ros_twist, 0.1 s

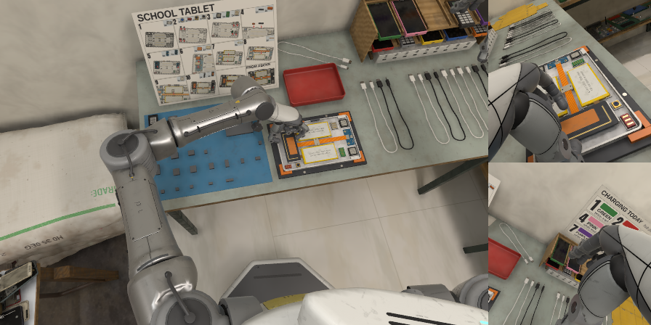R 593 -325 465, 0 0 -100, 100 0 0, 104, tips 9 -10 133, 25 112 135, 7 113 135, -11 113 131. L 576 -18 44, -27 -6 -96, -13 99 -2, 29, tips 15 -19 122, 16 -82 123, 7 -47 80, -11 -44 72. Base. Camera 159 132 956, 36 -1 -93, -6 -100 -1

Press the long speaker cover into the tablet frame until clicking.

right_twist: {linear: {x: 0.000, y: 0.000, z: 0.000}, angular: {x: 0.00, y: 0.00, z: 0.00}}
right_gripper: {position: 0.104}
right_thumb: {thumb_x: 0.000, thumb_y: 0.000, thumb_z: 0.000}
right_index: {index_x: 0.000, index_y: 0.000, index_z: 0.000}
right_middle: {middle_x: 0.000, middle_y: 0.000, middle_z: 0.000}
right_ring: {ring_x: 0.000, ring_y: 0.000, ring_z: 0.000}
left_twist: {linear: {x: 0.032, y: 0.198, z: 0.014}, angular: {x: 0.00, y: 0.00, z: 0.00}}
left_gripper: {position: 0.022}
left_thumb: {thumb_x: 0.000, thumb_y: 0.000, thumb_z: 0.000}
left_index: {index_x: 0.000, index_y: 0.000, index_z: 0.000}
left_middle: {middle_x: 0.000, middle_y: 0.000, middle_z: 0.000}
left_ring: {ring_x: 0.000, ring_y: 0.000, ring_z: 0.000}
cmd_vel: {linear: {x: 0.000, y: 0.000}, angular: {z: 0.00}}
